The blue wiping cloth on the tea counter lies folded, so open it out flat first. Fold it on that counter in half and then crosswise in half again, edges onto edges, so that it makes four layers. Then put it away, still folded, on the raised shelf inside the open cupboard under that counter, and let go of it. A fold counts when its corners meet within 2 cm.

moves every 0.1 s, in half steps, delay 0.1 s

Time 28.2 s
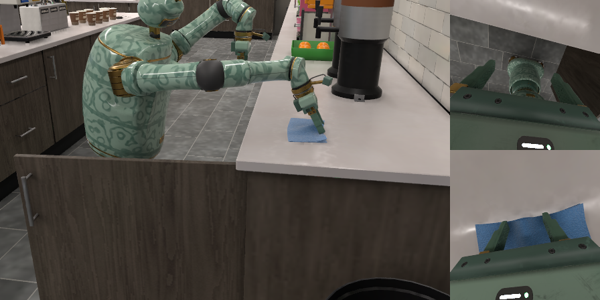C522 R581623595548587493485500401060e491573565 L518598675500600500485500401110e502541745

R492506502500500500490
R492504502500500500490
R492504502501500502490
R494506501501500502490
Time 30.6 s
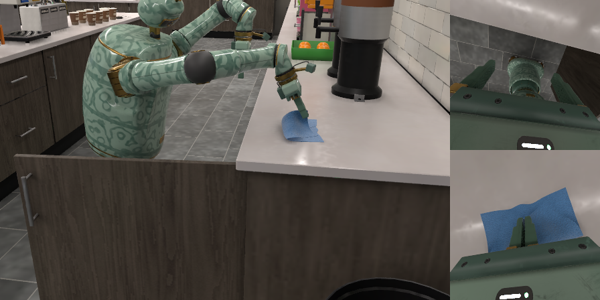C522 R567613598548587493485500401003e484566557 L519598675500600500485500401110e502541745

R437484518
R424494523
R416502525
R414506526501502502500
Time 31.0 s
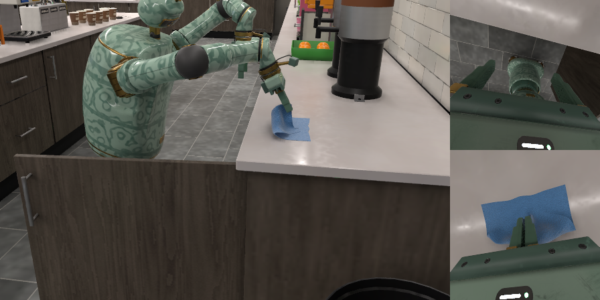C522 R553610602548587493485500401003e478561552 L519598675500600500485500401110e502541745

R418506524
R449504514
R481502506
hold
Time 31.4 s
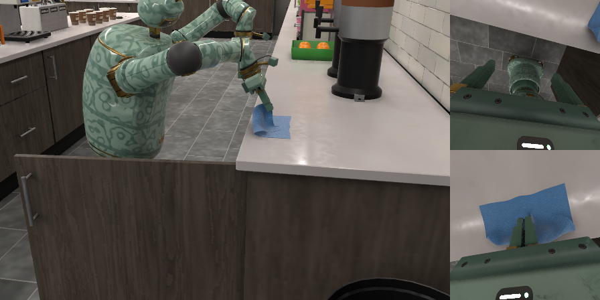C522 R539611606548587493484500401003e474558548 L518598675500600500485500401110e502541745

R498500501
hold
hold
hold
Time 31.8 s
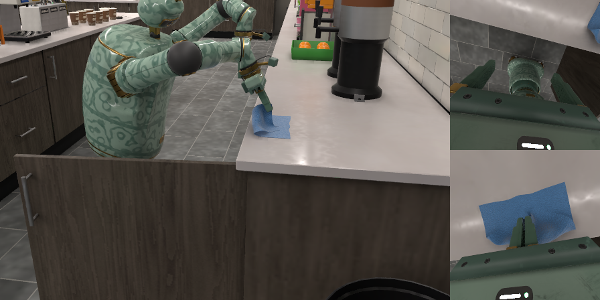C522 R539611606547588493484500401003e474558549 L518598675500600500485500401110e502541745

R503498501500500500519
R506494499500500500540
R514492497500500500531
R525490496500500500529
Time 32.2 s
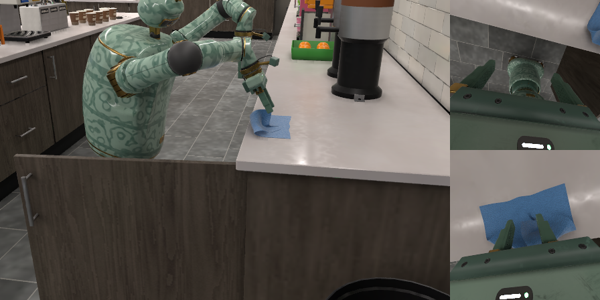C522 R541611605547588493484500401044e474558549 L519598675500600500485500401110e502541745

R547484495
R570478491500500500528
R589476488
R593474486
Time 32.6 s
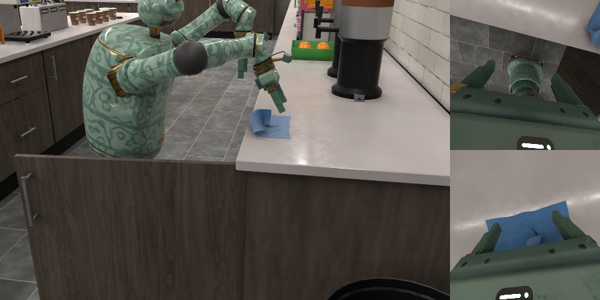C522 R553607604547588493484500401100e477559552 L518598675500600500485500401110e502541745

R559482491
R520492496
hold
hold
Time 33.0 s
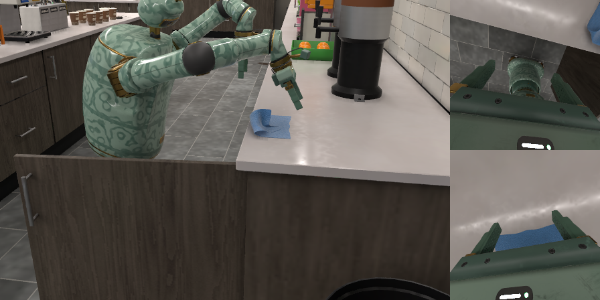C522 R563604602547588493484500401100e483560558 L519598675500600500485500401110e502541745

R483524507499498498500e492500490
R467548511499496498500
R459558513500496500500
R461558512500496500500
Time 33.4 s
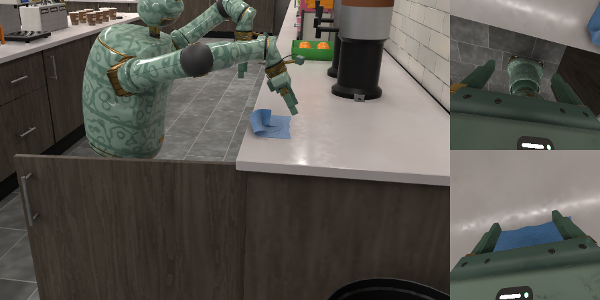C522 R559611604548588493486500401100e481561556 L518598675500600500485500401110e502540745

R473548508
R484538504
R493530504
R498526501
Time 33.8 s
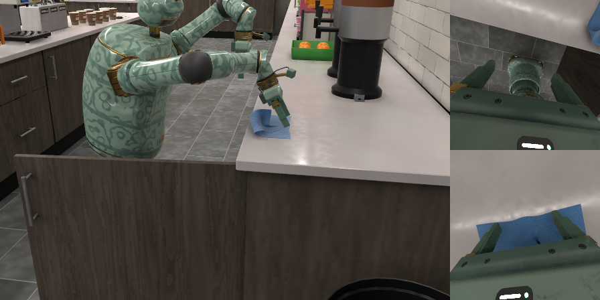C522 R554621605548587494487500401100e481565553 L519598675500600500485500401110e502541745

R498516501
hold
hold
hold
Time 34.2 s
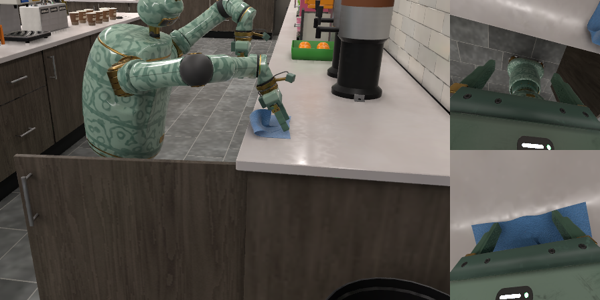C522 R554624605548587494487500401100e481567553 L518598675500600500485500401110e502541745

R500504500
hold
hold
R488506507
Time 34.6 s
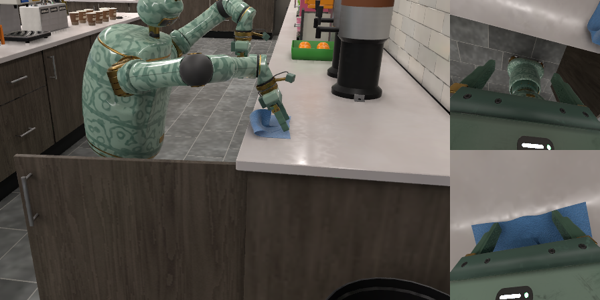C522 R554624605548587494487500401100e481567553 L518598675500600500485500401110e502541745

R468506517
R453506526501502502500
R448506531
R448504531501502502500
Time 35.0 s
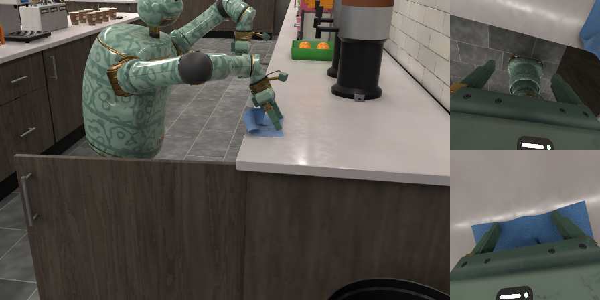C522 R547624609548587493486500401100e481565553 L518598675500600500485500401110e502541745

R447504531
R447506531501502502500
R447504529
R458504523502502504500
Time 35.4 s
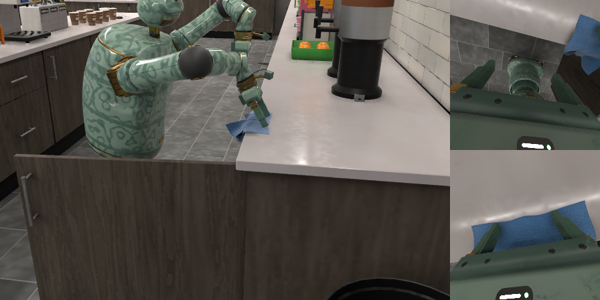C522 R537624616549587493485500401100e480562554 L518598675500600500485500401110e502541745

hold
R493504504
hold
hold
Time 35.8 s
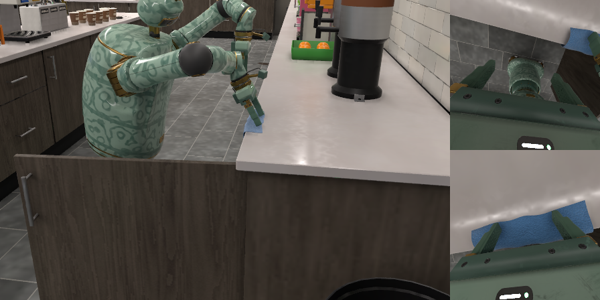C522 R533624618548588493485500401100e481560555 L518598675500600500485500401110e502541745

hold
hold
hold
hold
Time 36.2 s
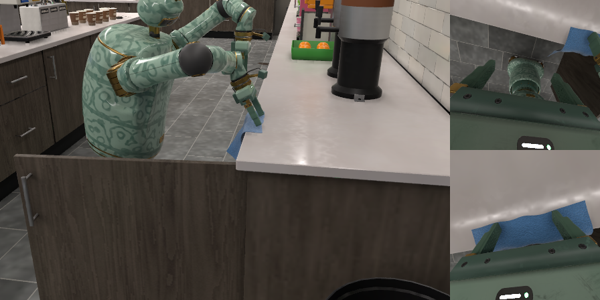C522 R533624618548588493485500401100e481560555 L518598675500600500485500401110e502541745

hold
hold
hold
hold
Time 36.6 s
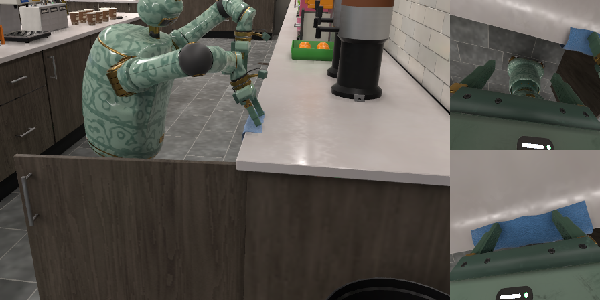C522 R533624618548588493485500401100e481560555 L518598675500600500485500401110e502541745

hold
R501504502
R522506502
R547506502
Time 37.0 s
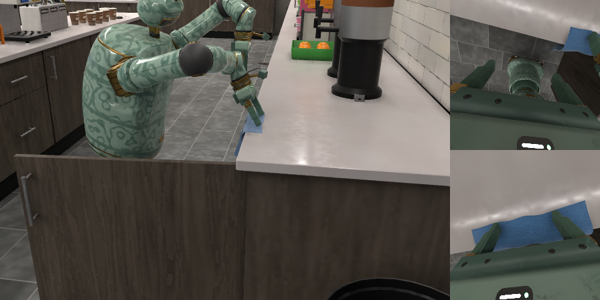C522 R533624618547588493484500401100e481560555 L518598675500600500485500401110e502541745

R563506502
R567506502
R564506501
R566506500
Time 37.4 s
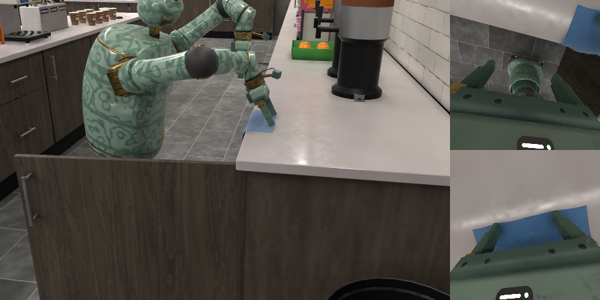C522 R545624618547588492484500401100e484563559 L518598675500600500485500401110e502541745

R566506500
R566506500
R566506500
R564506501
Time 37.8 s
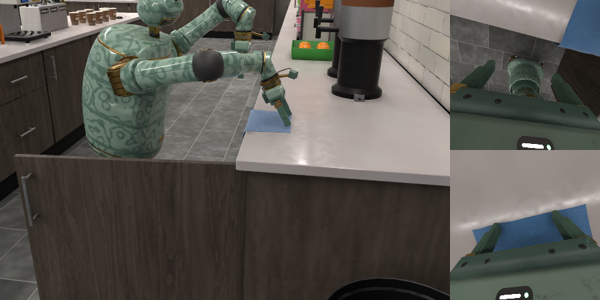C522 R559624618547588492484500401100e489566564 L518598675500600500485500401110e502541745

R566506500
R564506501
R564506501
R565506503
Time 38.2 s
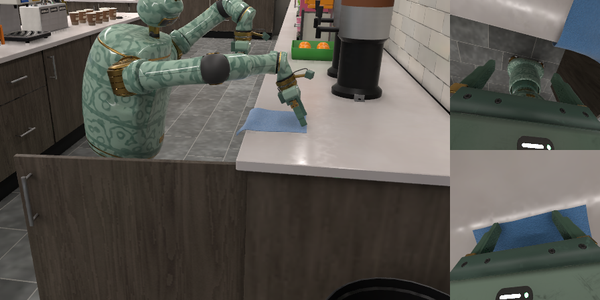C522 R572624619547588492484500401100e493570571 L518598675500600500485500401110e502541745

R564506501
R563506502
R541506500
R518506499
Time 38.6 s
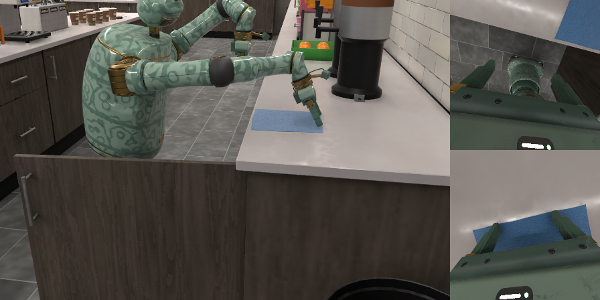C522 R585624619546588492484500401100e498574582 L518598675500600500485500401110e502541745

hold
hold
R497472499500496500500 L518502490500504500500
R494442497499490503496 L534504479499510498495
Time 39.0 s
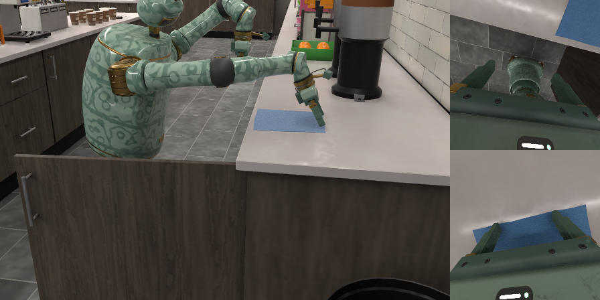C522 R586624619547588492485500401100e498575584 L519598674500600500485500401110e502541745

R486446492496478505500 L538504474496522497500
R477472487493468508495 L535502476494532497496
R475488484494464510500 L534504479493536495500
R475490484492464511497 L534504479492536493496
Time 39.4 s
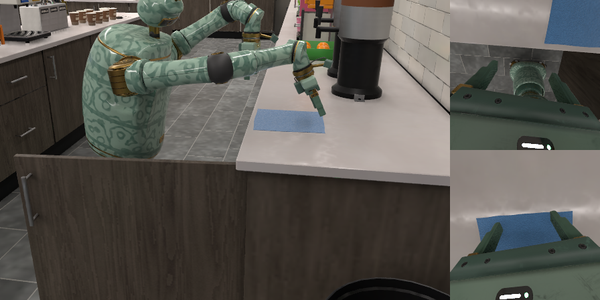C522 R582615617544590497503496400094e497571581 L527599669501600497467497406101e506544741

R473490485492464511500 L533504477494538494500
R473488485492464511497 L533502477494538494497
R473490483492464511500 L531504478493536495500
R473492483492464511497 L532504480493536495496
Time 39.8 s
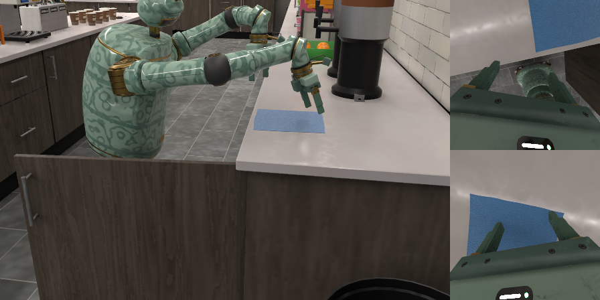C522 R576612613535593504533491406088e495571574 L535600664503599490440494421094e511552738

R473490485492464511500 L532502480493536495500
R474490482492464511496 L533502477494536494496
R473490483492464511500 L533504477494536494500
R472490481492464511500 L533504477492538493496
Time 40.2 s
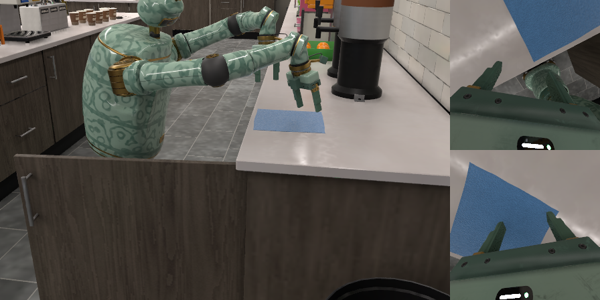C522 R572611609528596506555490417081e494571572 L542600660503599486422493438086e514557735

R473490483492464511500 L531502478492538493500
R473490483492464511494 L531502478493536495496
R474490482491464509500 L531502478494536494500
R473490480491464509500 L531504478494536494496
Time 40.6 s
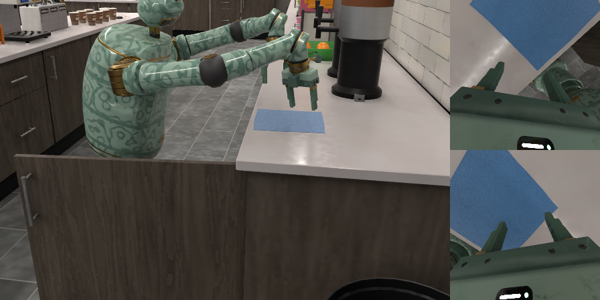C522 R566609606518598507576491436075e493571570 L549601655501598480408493462078e516563730

R472490481492464511500 L531504478493536495500
R472490481492464511494 L530502479493536495496
R474488482492464511500 L530502479494538494500
R473488480492464511500 L531502478493538492496
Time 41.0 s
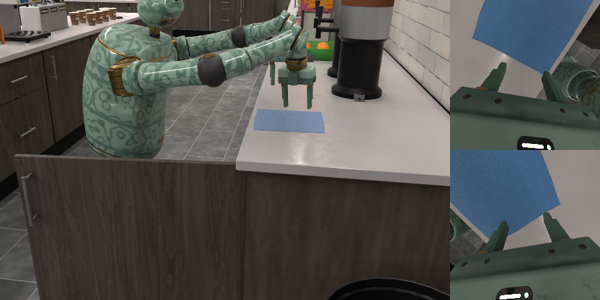C522 R560607602509599505591494459069e492570568 L556602651498597475401496489070e518568723

R473490480492464511500 L531502478492536493500
R474492482491466509500 L528504480493534495500
R483494489494480506500 L518502488495520496500
R493496495497494504497 L507500496499506498500
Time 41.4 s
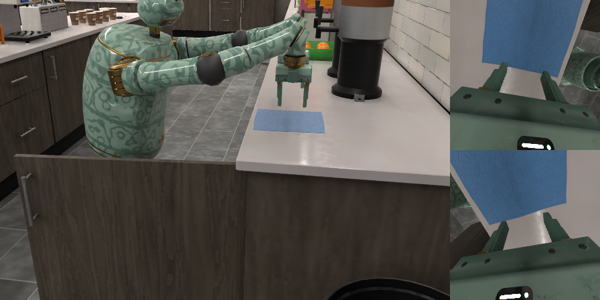C522 R555605598501600501599499483069e491569567 L562603646495595471401499515066e519572714

L500498500
R499498503500500500500
hold
L498498501
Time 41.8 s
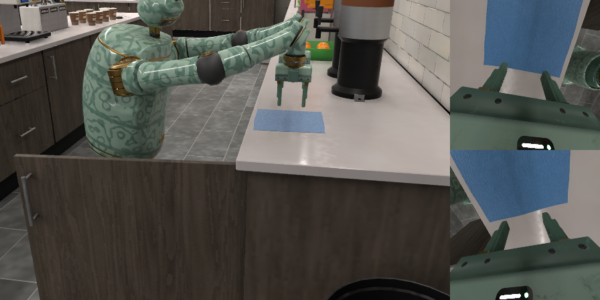C522 R555605598500600501599500485066e491568567 L563603646495596471401499516066e518572713

hold
hold
hold
hold
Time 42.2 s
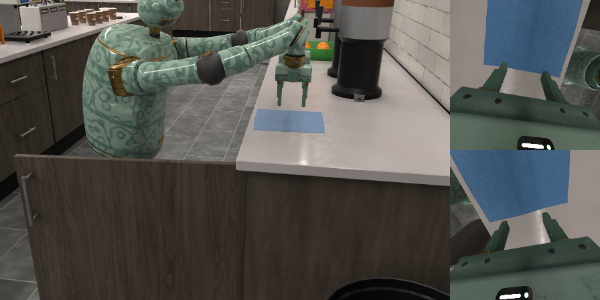C522 R555605598500600501599500484066e491568567 L563603646495596471401499516066e518572713

L498496501
hold
hold
hold
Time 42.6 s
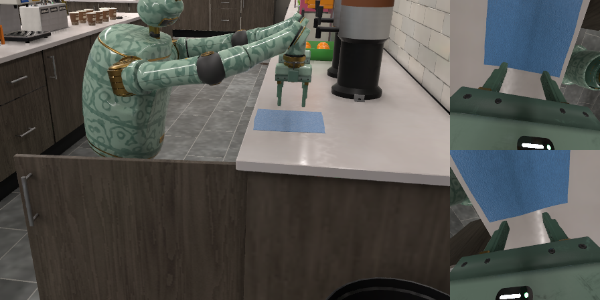C522 R555605598500600501599500484066e491568567 L563603646495596471401499516066e518572713

R499528498500498500500 L494530497
R498556496498494501500e499528485 L489560492499498498500
R498566496498494501500 L492570493
R497556499 L494560494500498500500
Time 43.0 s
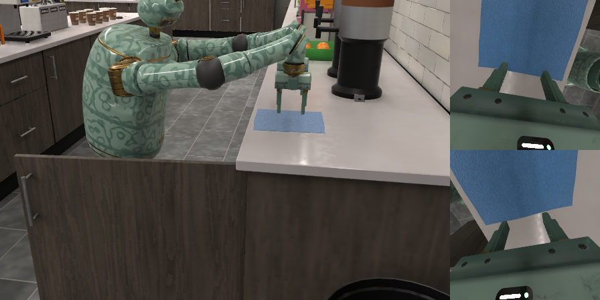C522 R555615597500600500599500487066e491573565 L561613645496595471401500515066e520579716

R495540498500498500500 L494542497
R496532497 L495532498
R500528500 L498526501
R499526503 L500524500
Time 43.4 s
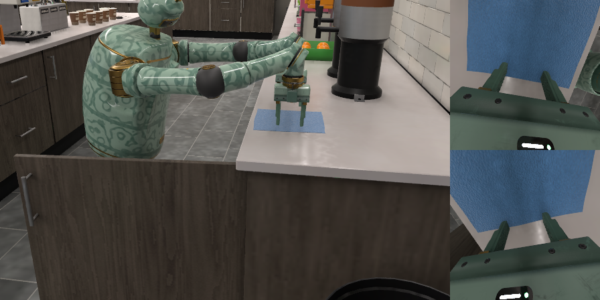C522 R555622597500600500599500488066e491577564 L561621645496596471401500514066e520583717

R498516501
L498502501
hold
hold
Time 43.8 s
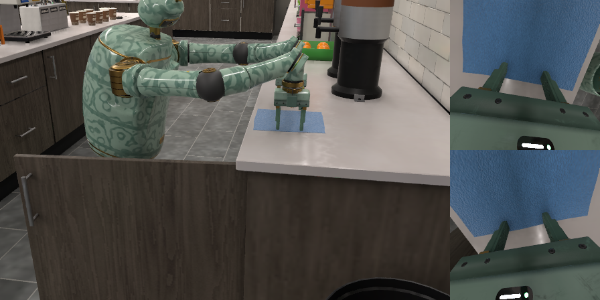C522 R555625597500600500599500488066e491580563 L561623644496596471401500514066e520585717

hold
R498500501 L499500498
R498502501 L499504498
R498506501 L499506498
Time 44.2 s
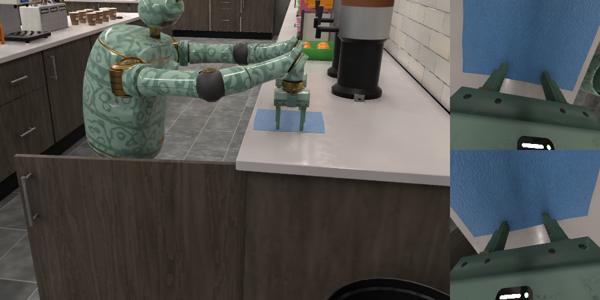C522 R555625597500600500599500488066e491580563 L561623644496596471401500514066e520585717

R500506500 L497504499
L499504498
L499504498
L499502498
